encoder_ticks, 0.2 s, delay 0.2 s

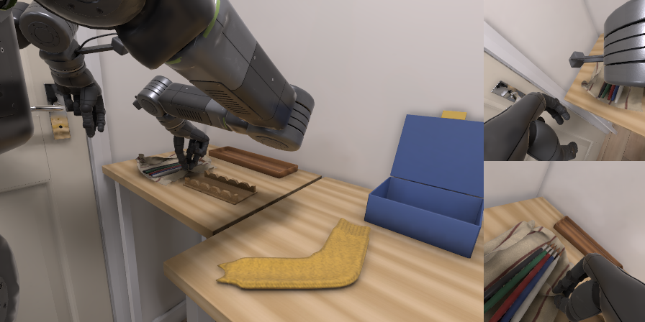R joints 45 47 -56 105 23 -96 93, 493 -306 31, 3 1 -100, 66 -75 1, 0, tips 16 34 124, 23 47 125, 6 44 124, -10 43 56, -22 42 51. L joints 81 2 -85 104 45 -103 96, 410 -97 152, 0 0 -100, -100 -4 0, 38, tips 15 -21 124, 23 -73 125, 6 -73 125, -10 -41 66, -21 -39 59. Torso joints 329. Base. Camera -242 -285 273, 93 -22 -30, -22 -97 3
2565,2580,1411,3241,2312,952,3103,0,16,34,124,23,47,125,6,44,124,-10,43,56,-22,42,51,2974,2072,1079,3226,2555,878,3145,38,15,-21,124,23,-73,125,6,-73,125,-10,-41,66,-21,-39,59,329,0,0,2048

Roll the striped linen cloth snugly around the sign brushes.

2591,2558,1401,3218,2319,923,3073,0,16,47,120,21,40,122,5,40,121,-11,43,55,-21,42,51,2974,2072,1079,3226,2554,879,3145,38,15,-21,124,23,-73,125,6,-73,125,-10,-41,65,-21,-39,59,329,0,0,2048
